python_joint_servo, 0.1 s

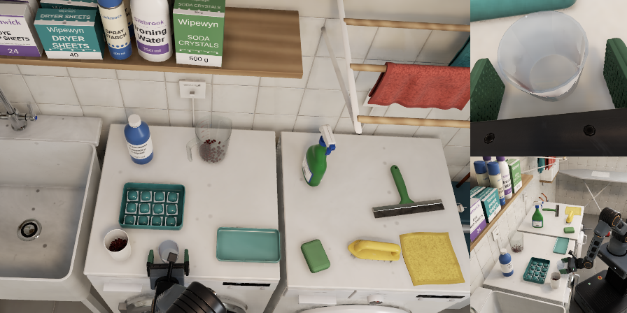R joints -6 37 128 54 -57 167, 523 -81 34, 68 -61 -41, -67 -75 0, 94. Torso joints 487. Camera 111 153 1424, 33 -39 -86, -69 -72 6
arm.servo_j([-0.101, 0.652, 2.239, 0.936, -0.994, 2.920])
arm.gripper.move(0.094)
torso.move(0.487)

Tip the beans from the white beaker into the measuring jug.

arm.servo_j([-0.158, 0.618, 2.282, 0.988, -1.022, 2.923])
